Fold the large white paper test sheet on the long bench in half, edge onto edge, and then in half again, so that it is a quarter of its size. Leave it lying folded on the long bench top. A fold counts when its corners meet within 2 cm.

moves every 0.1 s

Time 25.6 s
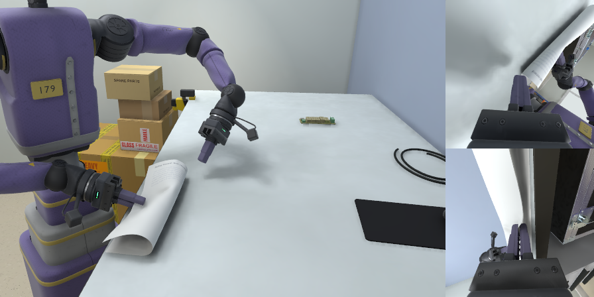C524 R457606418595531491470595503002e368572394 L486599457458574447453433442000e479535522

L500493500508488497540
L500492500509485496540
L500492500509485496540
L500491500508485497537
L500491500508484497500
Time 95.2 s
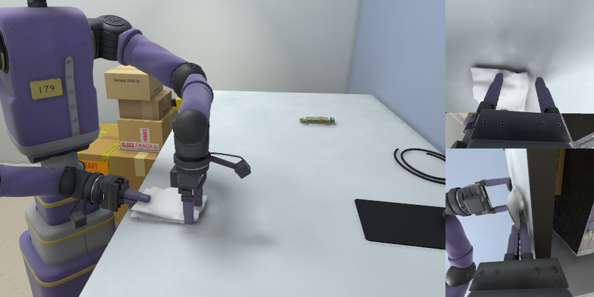C524 R460605420597515480486599503002e378572395 L484604408500600501479501402054e479550463

L501485511
L501495512
L502504512
L502510509
L501513504
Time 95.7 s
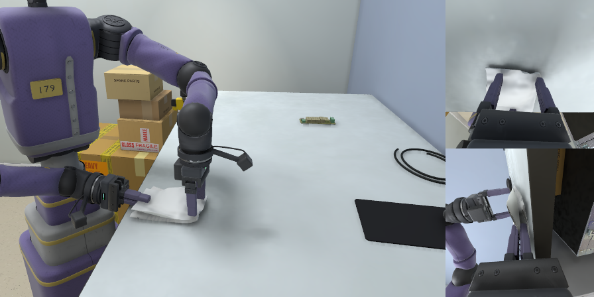C524 R460605420597515480486599503002e378572395 L486605413500600500479500402054e481550468

L501514501
L500513501
L499507501
L500504501
hold
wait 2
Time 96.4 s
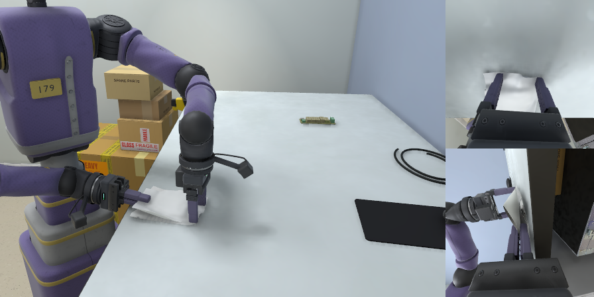C524 R460605420597515480486599503002e378572395 L486608413500600500479500402054e480551468

R498503500500500502510
R498501500500500502509
R499499500
R498498500
R498499500 L499504501
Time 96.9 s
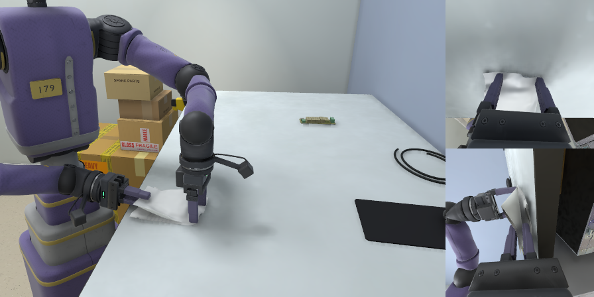C524 R460604419597516480485599503010e378571395 L486608413499600500479500402054e481551468

R497498501
R488497503
R477497505
R473497506
R475498505500500500497 L499502501
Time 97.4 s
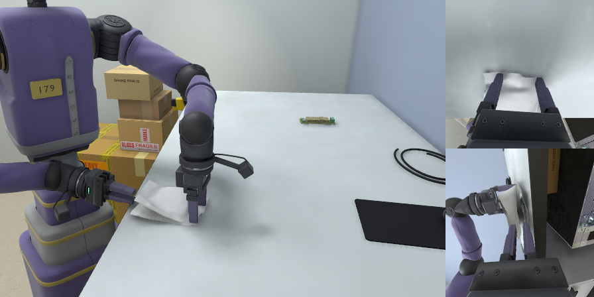C524 R450603421597517480484599503011e372571394 L486608413500600500479500402054e481551468

R485499503500500500503 L499491501
L499478501
R499499501500500499505 L499470501
L498470502e505485500
L498481501
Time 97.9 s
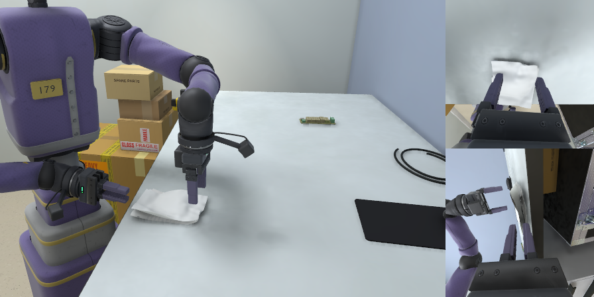C524 R448603422597516480484599504011e369571393 L486596413500600500479500402054e483546469

hold
L499499501
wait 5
R499500501
hold
R499500501
hold
hold
